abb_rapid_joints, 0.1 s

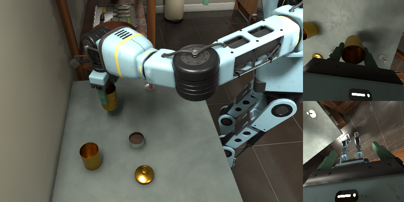R joints 102 29 -72 130 104 -104 102, 284 -95 316, 0 0 -100, 0 -100 0, 110. L joints 88 47 -84 74 83 -84 27, 543 367 132, 0 0 -100, 0 -100 0, 57. Torso joints 505. Base. Camera 242 900 711, 18 -67 -72, -96 -27 0
T_ROB_R: MoveAbsJ [102.2,29.5,-71.6,130.1,103.6,-103.7,102.4], vmax, fine, tool0;
T_ROB_R: g_MoveTo 110.0;
T_ROB_L: MoveAbsJ [87.8,47.5,-84.2,74.2,82.8,-84.1,26.7], vmax, fine, tool0;
T_ROB_L: g_MoveTo 57.1;
Set_torso [505.0];
Set_base [0.0,0.0,0.0];

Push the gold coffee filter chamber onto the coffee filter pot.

T_ROB_L: MoveAbsJ [89.1,51.3,-83.4,71.4,84.0,-85.5,19.9], vmax, fine, tool0;
T_ROB_L: g_MoveTo 46.0;
Set_base [-0.1,-0.1,0.0];
